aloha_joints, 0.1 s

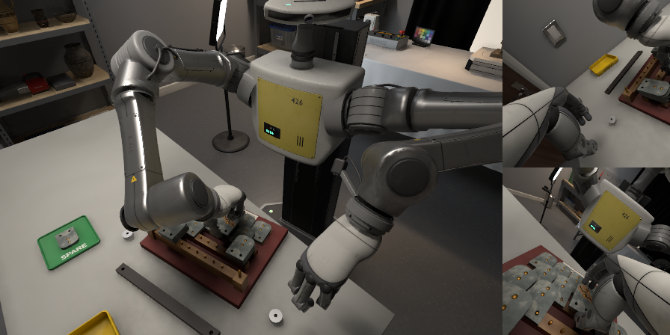R joints 118 19 -120 72 -15 91 39, 481 73 60, -6 -2 -100, -99 -13 6, 52, tips 13 18 134, 26 86 136, 7 86 135, -11 45 62. L joints 128 101 -122 139 77 -50 53, 527 330 127, 0 0 -100, -97 23 0, 35, tips 14 -25 134, 25 -76 135, 7 -77 135, -11 -43 71. Torso joints 557. Base. Camera 772 408 589, -58 -50 -64, -63 78 -4
[2.233, 1.758, -2.133, 2.421, 1.348, -0.881, 0.933, 0.34, 0.014, -0.025, 0.134, 0.025, -0.076, 0.135, 0.007, -0.077, 0.135, -0.011, -0.043, 0.071, 2.051, 0.334, -2.097, 1.257, -0.270, 1.589, 0.680, 0.50, 0.013, 0.018, 0.134, 0.026, 0.086, 0.136, 0.007, 0.086, 0.135, -0.011, 0.045, 0.062, 0.557, 0.000, 0.000, 0.000]

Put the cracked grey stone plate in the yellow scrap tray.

[2.233, 1.758, -2.133, 2.421, 1.348, -0.881, 0.933, 0.35, 0.015, -0.025, 0.134, 0.025, -0.076, 0.135, 0.007, -0.077, 0.135, -0.011, -0.043, 0.071, 2.059, 0.336, -2.094, 1.249, -0.270, 1.608, 0.676, 0.36, 0.013, 0.024, 0.133, 0.025, 0.083, 0.135, 0.007, 0.083, 0.135, -0.011, 0.045, 0.062, 0.557, 0.000, 0.000, 0.000]
